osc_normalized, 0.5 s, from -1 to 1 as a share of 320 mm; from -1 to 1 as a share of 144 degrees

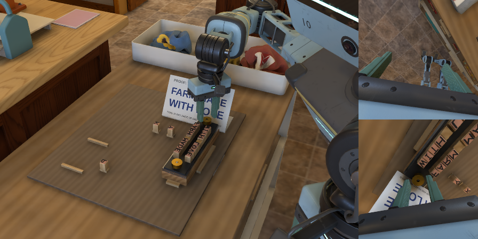R 329 -371 83, 0 0 -100, 98 22 0, 34. L 414 307 329, 0 0 -100, 0 -100 0, 110. Base. Camera 630 496 737, -20 -78 -59, -97 23 2

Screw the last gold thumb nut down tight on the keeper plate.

[0.004, -0.003, -0.023, 0.000, -0.001, 0.426, 0.37, 0.000, 0.000, 0.000, 0.000, 0.000, 0.000, -1.00, 0.000, 0.000, 0.000]
